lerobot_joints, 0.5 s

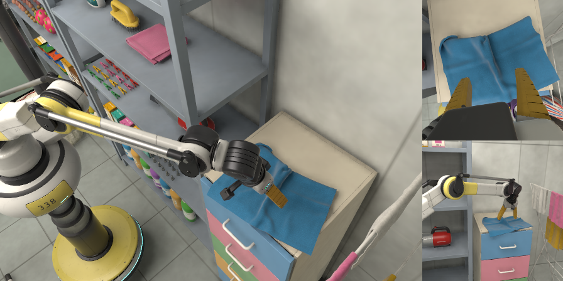R joints -30 64 99 19 80 -65, 703 479 1081, -2 37 -93, 100 4 0, 100. Torso joints 215. Camera 1016 84 1927, -51 37 -78, 67 74 -8
{"j1.pos": -29.5, "j2.pos": 64.2, "j3.pos": 98.8, "j4.pos": 19.3, "j5.pos": 80.4, "j6.pos": -64.6, "grip.pos": 90, "t1.pos": 215.4}

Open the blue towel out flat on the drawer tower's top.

{"j1.pos": -33.4, "j2.pos": 70.6, "j3.pos": 88.6, "j4.pos": 19.5, "j5.pos": 80.2, "j6.pos": -63.3, "grip.pos": 89, "t1.pos": 215.3}
